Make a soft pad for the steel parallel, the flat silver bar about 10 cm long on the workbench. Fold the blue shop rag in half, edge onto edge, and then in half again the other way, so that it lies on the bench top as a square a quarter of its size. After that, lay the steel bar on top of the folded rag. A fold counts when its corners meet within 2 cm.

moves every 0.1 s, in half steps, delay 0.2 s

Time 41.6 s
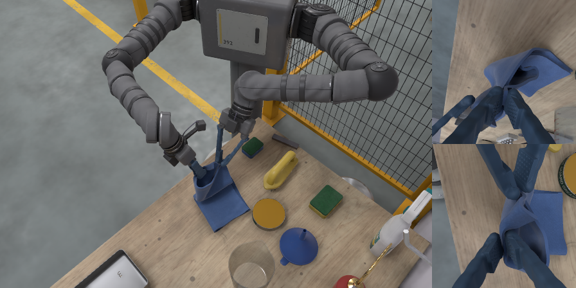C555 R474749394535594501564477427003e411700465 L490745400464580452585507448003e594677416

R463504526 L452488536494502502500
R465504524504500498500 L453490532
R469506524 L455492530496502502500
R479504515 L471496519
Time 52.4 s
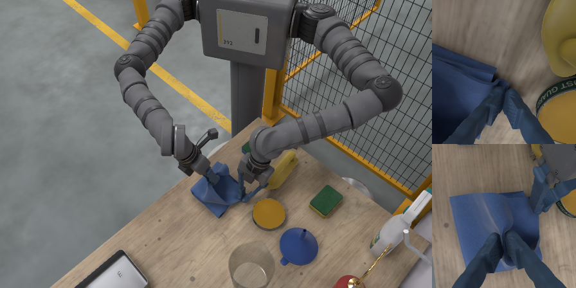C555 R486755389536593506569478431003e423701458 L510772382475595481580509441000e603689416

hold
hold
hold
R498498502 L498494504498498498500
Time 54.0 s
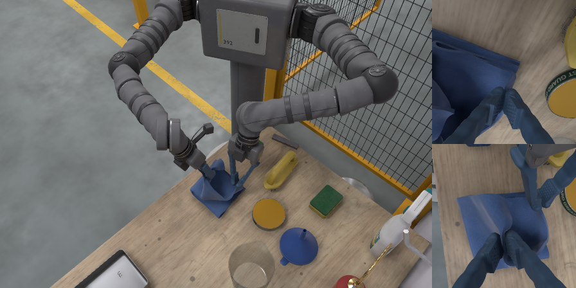C555 R483753393536593506569478431003e418700460 L504762389482593467584497446000e597680416

hold
R500500500
hold
hold
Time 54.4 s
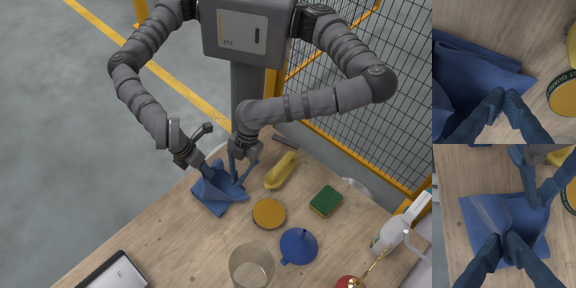C555 R483753393536593506569478431003e417700461 L504762390482593467584497446000e596680416

hold
L511506487508508502529
L521510473514516507500
L528518465518522509500
L526522467519522511500
L521528471516520509500
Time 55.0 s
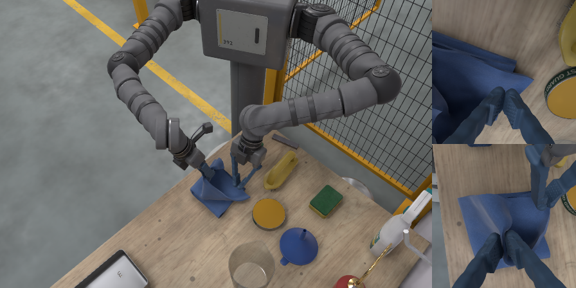C555 R483753393536593506569478431003e417700461 L508764385476594477579505438023e602683417

L517532475514516507500
L511532481510512506500
L505532488506510504500
L504530494504506504500
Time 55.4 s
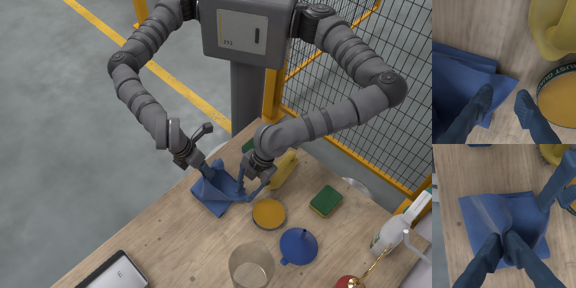C555 R483753393536593506569478431003e417700461 L510769381471595487573513432029e606688417

L502526496
L502516498502502502500
L500508500502500500493
L498502502
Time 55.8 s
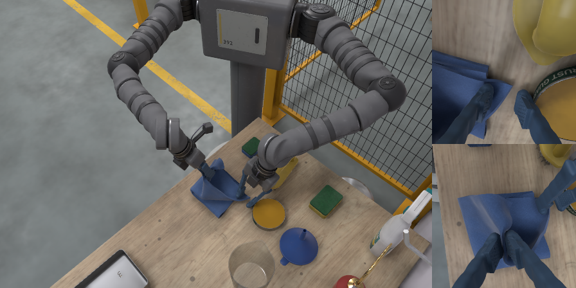C555 R483753393536593506569478431003e417700461 L511774380469595490570516430029e606692417

L494500506500500500485
L492500506
L492500508500500500491
L492500506
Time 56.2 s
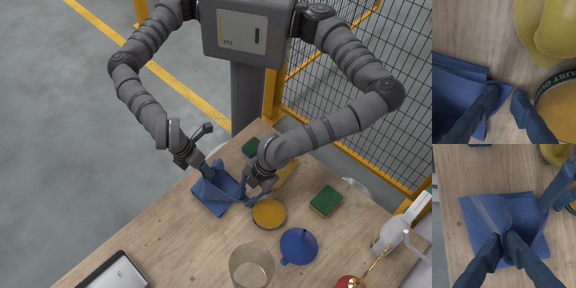C555 R483753393536593506569478431003e417700461 L510774381469595491570516431010e606692417

L494500506500500500495
L494500506
hold
hold
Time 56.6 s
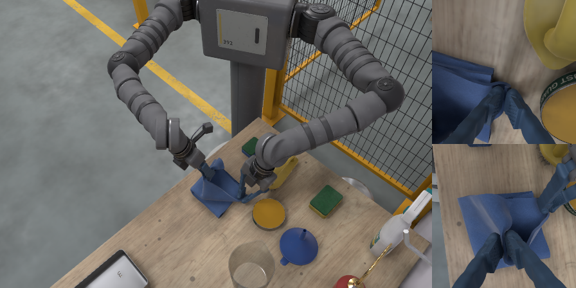C555 R483753393536593506569478431003e417700461 L509774382469595491570516431002e605692417

L498498500
L496488502
L496480502
L496480502
L498490502
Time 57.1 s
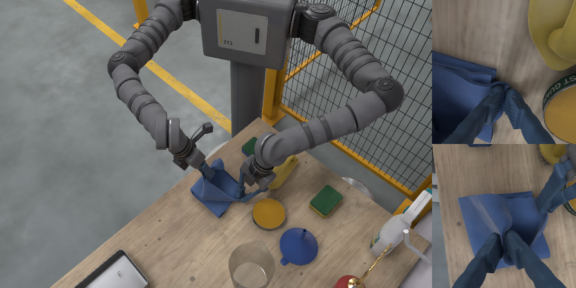C555 R483753393536593506569478431003e417700461 L508773383469595491570516431002e605691417

hold
hold
hold
R498500502e498508502 L494488508496498498500
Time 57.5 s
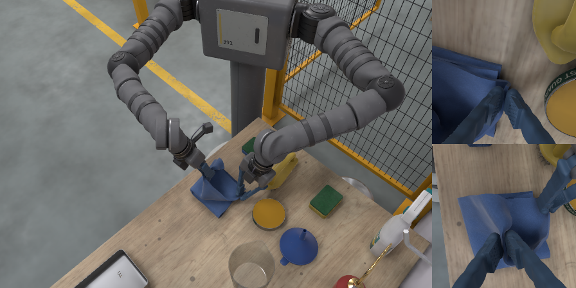C555 R483753393536593506569478431003e417700461 L508771383469595491570516431002e605690417

R494498504 L491474516494496496500
R492496508 L483462525492494496500
R490496510 L481460529490492494500
R489496513 L478464533490490494500
R487496515 L474466537488490495500
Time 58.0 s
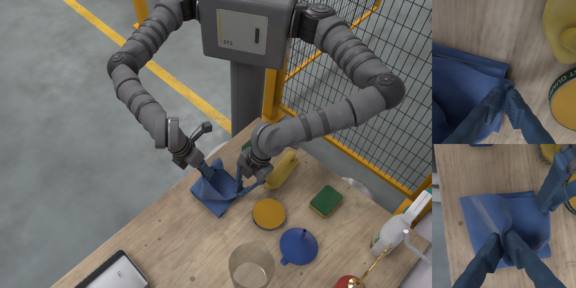C555 R482752394536593506569478431003e416701461 L506766387471595485573512432002e604686417

R487494515 L474472537490490494500
R489496513 L476476535490490494500
R492496508 L481484527490492494500
R494498504 L489494517490494494500
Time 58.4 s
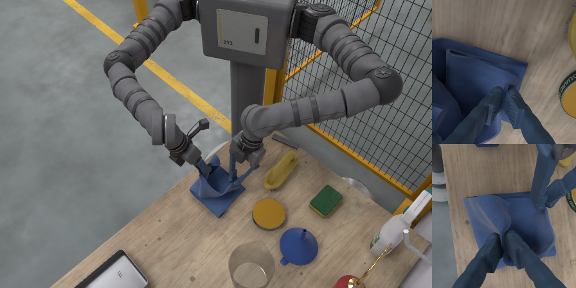C555 R480751397536593506569478431003e413701463 L501760393476594477577504437002e598681416

R504502498 L502508502492496496500
R512504491 L513522487
R517508487 L521532479498500498500
R517508485 L523536475
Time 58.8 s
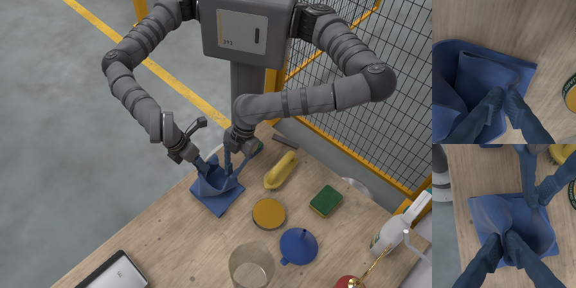C555 R479751397536593506569478431003e413701463 L500760395479593471579499439002e596679415

R517508487 L519534477
R515506487 L517532479
R512506489 L515528481498500500500
R510506492 L513526485
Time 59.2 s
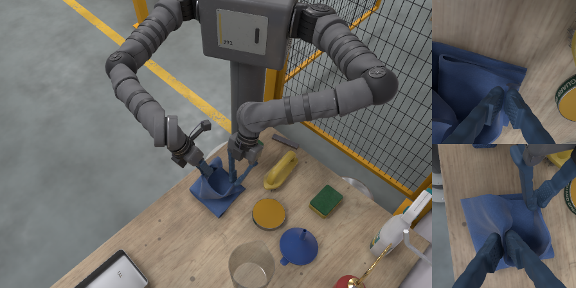C555 R483753394536593507569478431003e417701461 L504767390479593471579499439002e598683415

R506504494 L508516490
hold
hold
hold
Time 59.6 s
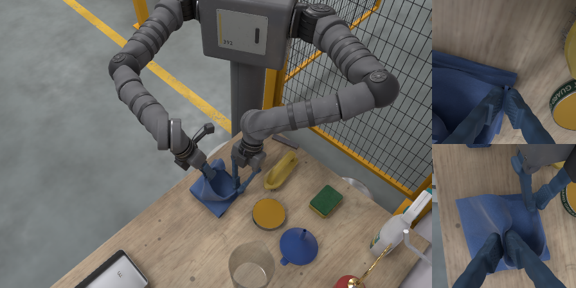C555 R484753393536593506569478431003e418701460 L506770388479593470579498439002e599685415

hold
R494498504 L492482510496498500500
R488494511 L483462521494496498500
R481492517 L473444531490496498500
R477490519 L468438538488496499500
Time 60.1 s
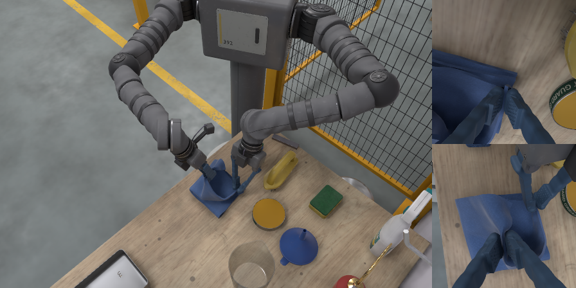C555 R483753394536593506569478431003e417701461 L505768390479593468580497439002e598683415

R475490521 L464432542486496501490
R473490523 L460430548486496501500
R471490525 L456432550486496503500
R471492525 L452436552486496503500
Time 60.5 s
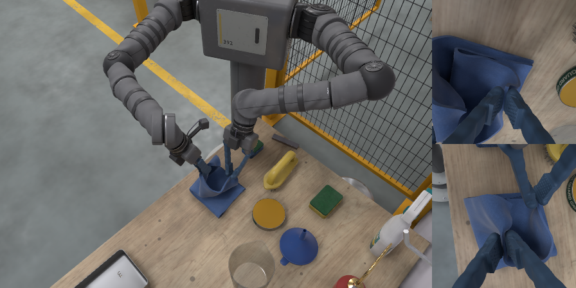C555 R479751397536593506569478431003e412701464 L499756397480590460581492442002e592674416

R471494525 L448444551486498505500
R473496525 L446454551486498505500
R477496521 L450466544488500505500
R483498517 L460478536492500504500
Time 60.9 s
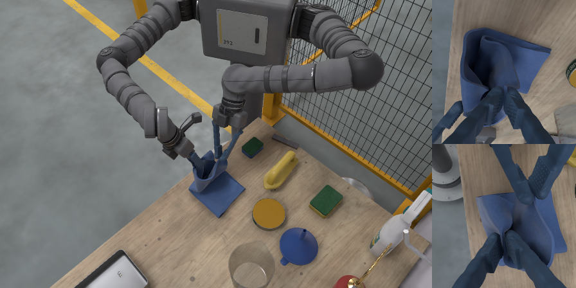C555 R473750402536593506569478431003e406700468 L489744407479585452582489444002e581666417

R492500508 L486500511498500502500
R504500498 L513518485504500498500
R512500491 L534534464510500496500
R517500485 L542542458512500495500
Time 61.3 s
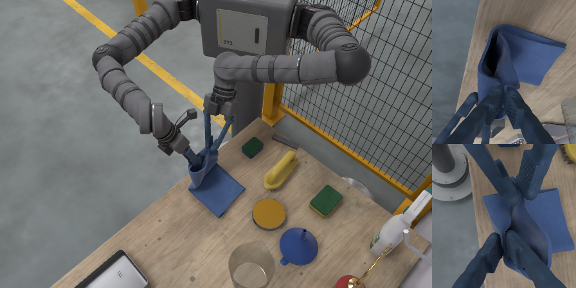C555 R472750404536593506569478431003e404700469 L486744409478584450582489445002e577664417

R519502483 L542550456514500497500
R523506481 L542556456514500497500
R523508481 L542560454514500497500
R523508481 L540560456512502497500
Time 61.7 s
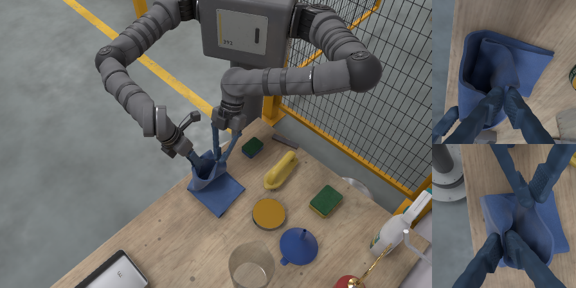C555 R475750401536593507569478431003e407700467 L493752402480588457582492444002e585671416

R521508481 L538556458510502500500
R521510483 L536554460508500500500
R519510483 L534548464508500500500
R517510485 L529542469508500500500
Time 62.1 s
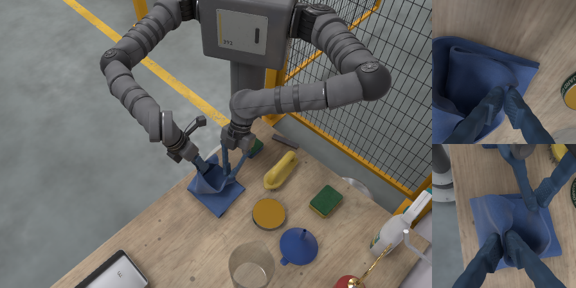C555 R479752398536593507569478431003e412700464 L500763394480591464582495442002e593678415

R513510487e518512491 L525534475506500502500
R512510491 L521526479506500502500
R508506496 L513516487
R504502498
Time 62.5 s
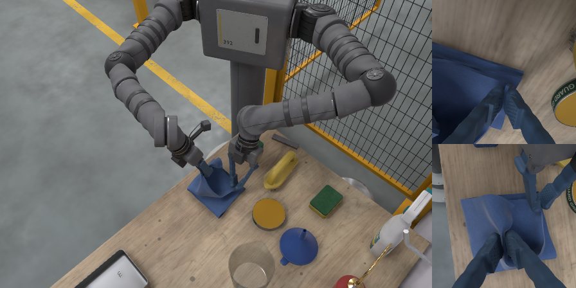C555 R482754395536593507569478431003e415702462 L505769389480593468582498442002e597683415

hold
hold
hold
hold
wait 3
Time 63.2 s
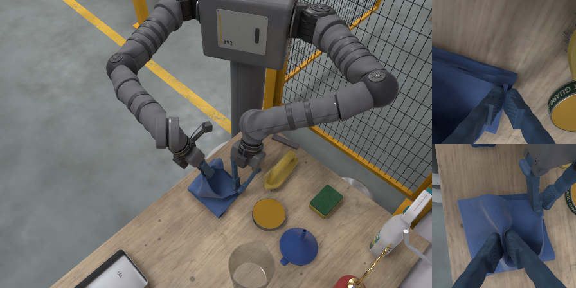C555 R482754395536593506569478431003e416702462 L506770388480593469582498442002e598684415

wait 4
R502500502 L504498504500498500500
R506502502500498500500 L508496508500494500500
R510502504500496500500 L512496507500492500500
R512502501 L514500505500492500500
R512504501500496500500 L514506503500494500500
R510504500 L512510501
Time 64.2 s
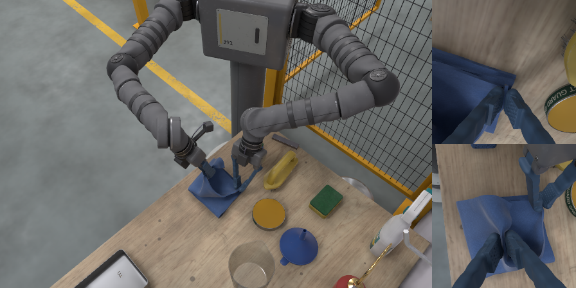C555 R484754395536593507570478432003e416702461 L508770389481593468584498445002e599683416

R508504500500496500500 L510512500
R506502500 L508510498500498500500
R504502500 L504508498
hold
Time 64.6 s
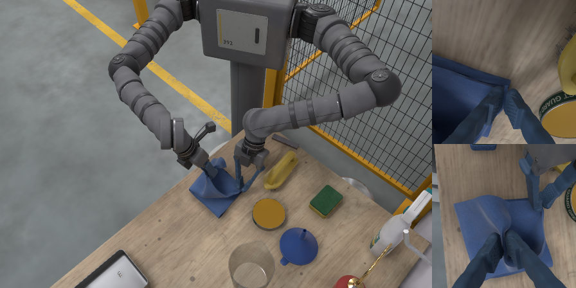C555 R485755395536593508572478434003e418702461 L510772389482593468585498447002e600684416

hold
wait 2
L500498500500500500520
hold
hold
